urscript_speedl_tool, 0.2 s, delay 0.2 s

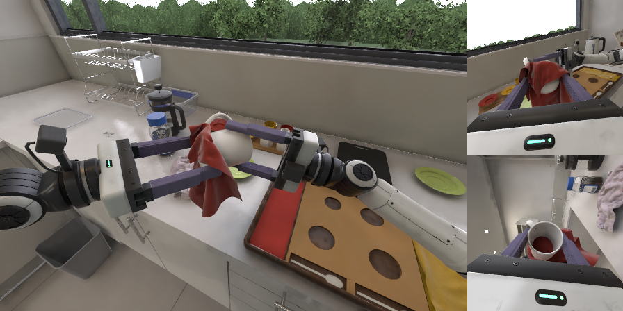R -10 231 325, -95 -13 28, -15 99 -4, 78. L -58 223 279, 85 13 51, 51 4 -86, 88. Base. Head -3 39. Camera 467, 0 63 78, 100 0 0

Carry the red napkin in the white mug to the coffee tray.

speedl(in_tool([0.000, 0.000, 0.000, 0.00, 0.00, 0.00]), a=5) # right
rq_move(117) # right
speedl(in_tool([-0.004, -0.007, -0.044, 0.00, 0.00, 0.00]), a=5) # left
rq_move(79) # left
set_base([0.000, 0.000, 0.00])
set_head([0.00, 0.00])
